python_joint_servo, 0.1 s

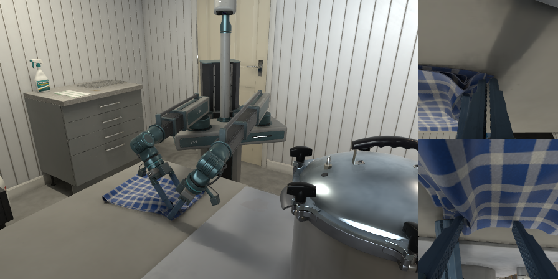R joints 30 72 73 37 -82 -79, 623 -342 28, 43 44 -79, -71 70 0, 69. L joints -31 205 207 34 -87 -85, 693 -366 18, -24 -51 -83, 91 -42 0, 4. Torso joints 487. Camera 1536 -403 597, -92 18 -35, 20 98 -1
right.servo_j([0.531, 0.072, 0.073, 0.648, -1.423, -1.375])
right.gripper.move(0.069)
left.servo_j([-0.536, 0.205, 0.207, 0.594, -1.515, -1.484])
left.gripper.move(0.004)
torso.move(0.487)

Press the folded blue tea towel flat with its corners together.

right.servo_j([0.565, 0.072, 0.072, 0.741, -1.433, -1.411])
left.servo_j([-0.536, 0.205, 0.207, 0.590, -1.512, -1.484])
left.gripper.move(0.007)
